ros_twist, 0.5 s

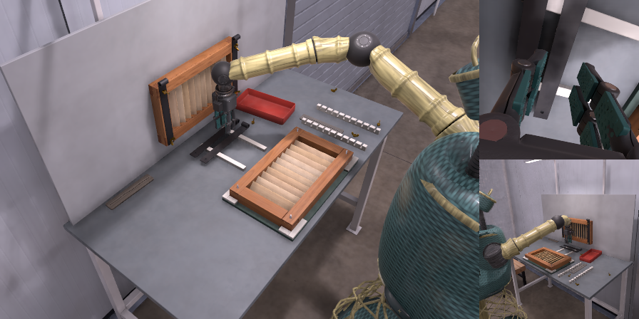R 893 97 100, -1 0 -100, -98 -19 1, 39. Base. Camera -108 895 1127, 55 -48 -69, -66 -75 0

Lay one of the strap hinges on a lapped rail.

twist: {linear: {x: 0.001, y: 0.001, z: -0.051}, angular: {x: 0.00, y: 0.00, z: 0.00}}
gripper: {position: 0.039}
cmd_vel: {linear: {x: 0.000, y: 0.000}, angular: {z: 0.000}}
